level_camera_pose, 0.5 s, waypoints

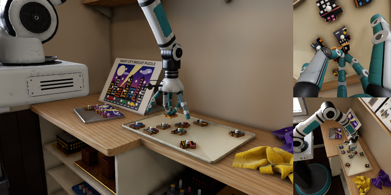R 104 297 984, 1 100 0, 58 0 81, 8, tips 0 -11 145, 94 -30 143, 7 10 146, -7 10 146, -96 -31 142. Base. Camera 371, 0 23 97, 100 0 0
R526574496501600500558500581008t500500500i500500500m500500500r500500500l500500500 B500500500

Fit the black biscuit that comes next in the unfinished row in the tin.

R491575517500600500562500579000t500509494i496501502m495492495r506494496l505501503
